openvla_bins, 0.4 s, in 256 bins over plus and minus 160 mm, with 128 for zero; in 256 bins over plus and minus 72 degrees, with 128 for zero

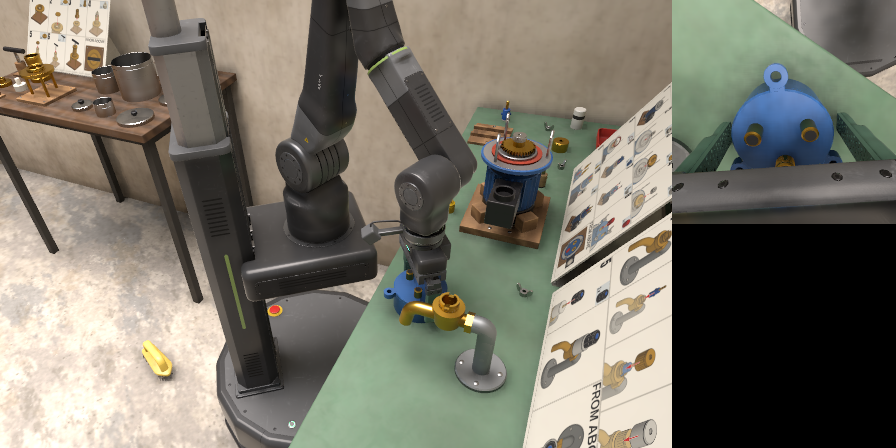R 149 119 919, 6 79 62, -19 -60 78, 110. Base. Camera 1459, -6 -79 -61

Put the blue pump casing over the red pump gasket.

128 128 129 128 128 128 190 128 128 128
